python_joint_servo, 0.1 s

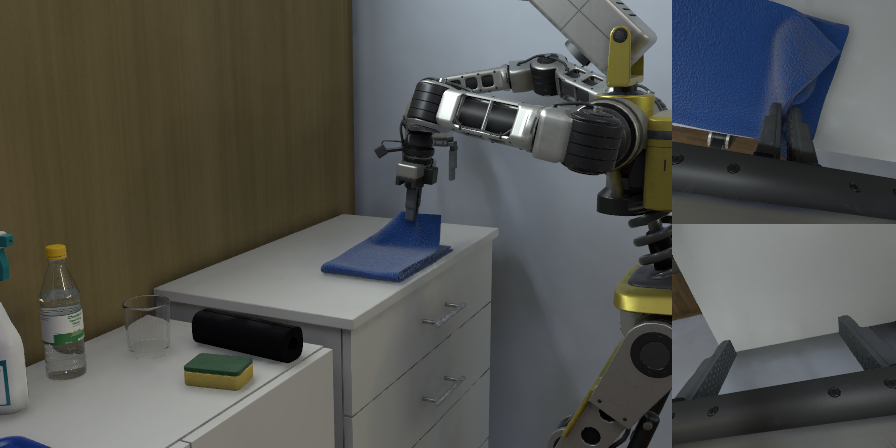R joints 111 38 -125 59 -64 81 104, 564 -335 992, 0 0 -100, 100 1 0, 110. L joints 100 -5 -108 65 102 -74 67, 499 -78 943, 12 -2 -99, 0 -100 2, 8. Torso joints 403. Camera -260 1643 1331, 47 -86 -21, -88 -48 -2
right.servo_j([1.945, 0.656, -2.180, 1.036, -1.119, 1.417, 1.816])
right.gripper.move(0.110)
left.servo_j([1.754, -0.088, -1.882, 1.127, 1.774, -1.295, 1.178])
left.gripper.move(0.008)
torso.move(0.403)

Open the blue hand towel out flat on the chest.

right.servo_j([1.946, 0.656, -2.180, 1.038, -1.119, 1.416, 1.818])
left.servo_j([1.769, -0.058, -1.872, 1.162, 1.776, -1.295, 1.182])
